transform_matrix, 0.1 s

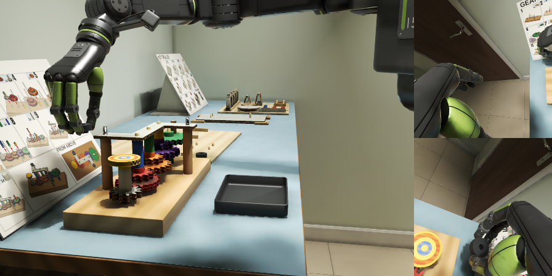R 606 -242 986, -1 0 -100, 72 69 -1, 22, tips 15 28 124, 24 65 125, 6 64 125, -10 43 56, -22 42 51. L 424 -45 1273, 0 0 -100, -100 0 0, 96, tips 15 12 123, 21 -106 124, 4 -106 125, -13 -107 122, -28 -104 102. Base. Camera 665 492 1108, -35 -91 -20, -93 36 0
right matrix: -0.691 0.723 -0.007 0.606 0.723 0.691 -0.004 -0.242 0.002 -0.008 -1.000 0.986; gripper: 0.022; thumb: 0.015 0.028 0.124; index: 0.024 0.065 0.125; middle: 0.006 0.064 0.125; ring: -0.010 0.043 0.056; little: -0.022 0.042 0.051
left matrix: 0.000 -1.000 -0.002 0.424 -1.000 0.000 0.002 -0.045 -0.002 0.002 -1.000 1.273; gripper: 0.096; thumb: 0.015 0.012 0.123; index: 0.021 -0.106 0.124; middle: 0.004 -0.106 0.125; ring: -0.013 -0.107 0.122; little: -0.028 -0.104 0.102
base: 0.000 0.000 0.000

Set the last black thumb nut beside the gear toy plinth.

right matrix: -0.434 0.901 -0.001 0.627 0.901 0.434 -0.005 -0.216 -0.004 -0.004 -1.000 0.962; gripper: 0.007; thumb: 0.016 0.043 0.120; index: 0.023 0.057 0.123; middle: 0.006 0.056 0.123; ring: -0.010 0.043 0.055; little: -0.021 0.041 0.052
